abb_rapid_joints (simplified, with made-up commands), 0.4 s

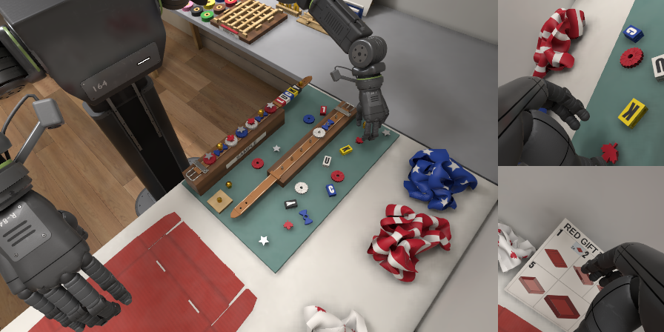R joints 128 48 -110 97 89 -72 48, 572 -220 400, 0 0 -100, 100 0 0, 81, tips 13 -10 103, 18 89 104, 3 89 105, -11 90 102, -24 88 86. L joints 56 70 -71 80 101 -41 -33, 543 413 68, 0 0 -100, -86 51 0, 38, tips 12 -16 105, 20 -66 105, 5 -66 105, -8 -34 55, -18 -33 50. Torso joints 737. Base. Camera 772 -135 723, -46 31 -83, 67 74 -9
T_ROB_R: MoveAbsJ [128.5,48.1,-109.6,96.6,88.8,-71.6,48.5], v10, fine, tool0;
T_ROB_R: g_MoveTo 80.6;
T_ROB_R: Set_thumb [12.5,-10.3,103.3];
T_ROB_R: Set_index [17.7,89.0,104.3];
T_ROB_R: Set_middle [3.3,89.5,105.3];
T_ROB_R: Set_ring [-10.6,89.9,102.2];
T_ROB_R: Set_little [-23.7,87.9,85.8];
T_ROB_L: MoveAbsJ [55.5,69.8,-71.4,79.7,100.7,-41.0,-32.8], v10, fine, tool0;
T_ROB_L: g_MoveTo 37.9;
T_ROB_L: Set_thumb [12.3,-15.5,104.5];
T_ROB_L: Set_index [19.9,-66.5,105.2];
T_ROB_L: Set_middle [4.9,-65.6,105.2];
T_ROB_L: Set_ring [-8.0,-34.0,55.0];
T_ROB_L: Set_little [-17.9,-32.7,50.1];
Set_torso [736.9];
Set_base [0.0,0.0,0.0];

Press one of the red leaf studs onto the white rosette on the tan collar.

T_ROB_L: MoveAbsJ [55.3,69.7,-71.4,79.5,100.9,-40.8,-33.1], v10, fine, tool0;
T_ROB_L: g_MoveTo 34.8;
T_ROB_L: Set_thumb [12.4,-16.8,104.5];
T_ROB_L: Set_index [20.0,-63.9,105.0];
T_ROB_L: Set_middle [4.9,-62.7,105.1];
T_ROB_L: Set_ring [-8.5,-34.0,55.4];
Set_base [-0.1,0.0,0.0];
